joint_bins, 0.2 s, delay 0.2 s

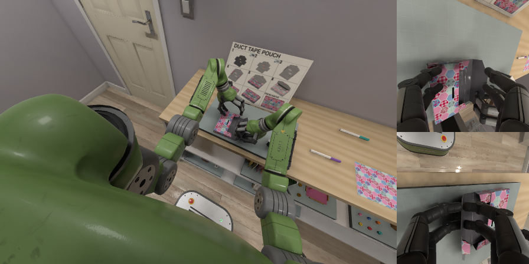R joints -13 0 52 65 154 141 57, 506 19 40, -3 45 -89, -4 89 45, 0, tips 19 -7 130, 18 7 131, -18 7 131, -18 -7 131. L joints 4 15 60 34 162 135 -130, 605 104 81, 4 -51 -86, 5 -86 51, 79, tips 19 48 147, 18 -48 146, -18 -48 146, -18 48 147. Torso joints 595. Base. Camera 91 34 647, 46 26 -85, 49 -87 0

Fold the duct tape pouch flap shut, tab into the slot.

123 129 132 124 115 132 127 0 128 128 128 128 128 128 128 128 128 128 128 128 128 128 128 128 128 128 128 162 128 128 128 128 128 128 128 127 128 128 128 128 128 128 128 128
